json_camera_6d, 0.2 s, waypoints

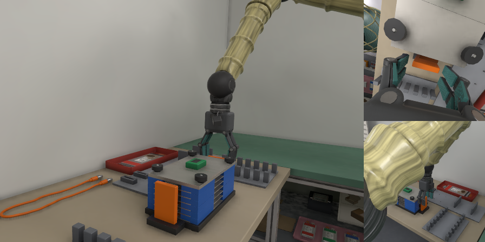R 115 117 791, -3 99 12, -86 -9 51, 80. Base. Camera 1130, 3 -99 -13
{"arm": {"position": [0.115, 0.117, 0.791], "rotation": [-0.514, 0.089, -0.853, -0.857, -0.087, 0.508], "gripper": 0.080}, "base": [0.000, 0.000, 0.000]}

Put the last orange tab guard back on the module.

{"arm": {"position": [0.116, 0.088, 0.787], "rotation": [-0.515, 0.089, -0.853, -0.857, -0.086, 0.508], "gripper": 0.080}, "base": [0.000, 0.000, 0.000]}
